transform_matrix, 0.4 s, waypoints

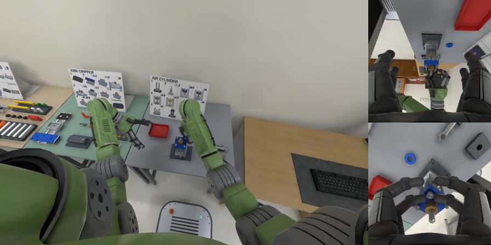R 495 44 151, 1 0 -100, -77 -64 -1, 15, tips 18 -16 131, 18 15 131, -18 15 130, -18 -15 131. L 449 281 201, 0 -65 -76, 100 0 0, 126, tips 18 74 147, 18 -74 147, -18 -74 147, -18 74 147. Base. Camera 106 12 838, 58 8 -81, 14 -99 0
right matrix: 0.643 -0.766 0.005 0.495 -0.766 -0.643 0.003 0.044 0.001 -0.006 -1.000 0.151; gripper: 0.015; thumb: 0.018 -0.016 0.131; index: 0.018 0.015 0.131; middle: -0.018 0.015 0.130; ring: -0.018 -0.015 0.131
left matrix: 0.001 1.000 -0.004 0.449 0.764 -0.003 -0.645 0.281 -0.645 -0.002 -0.764 0.201; gripper: 0.126; thumb: 0.018 0.074 0.147; index: 0.018 -0.074 0.147; middle: -0.018 -0.074 0.147; ring: -0.018 0.074 0.147
base: 0.000 0.000 0.000

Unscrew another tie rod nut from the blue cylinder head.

right matrix: 0.263 -0.965 -0.002 0.487 -0.965 -0.263 0.000 0.041 0.000 0.002 -1.000 0.151; gripper: 0.016; index: 0.018 0.016 0.131; ring: -0.018 -0.016 0.130
left matrix: 0.001 1.000 -0.004 0.449 0.764 -0.003 -0.646 0.281 -0.646 -0.002 -0.764 0.201
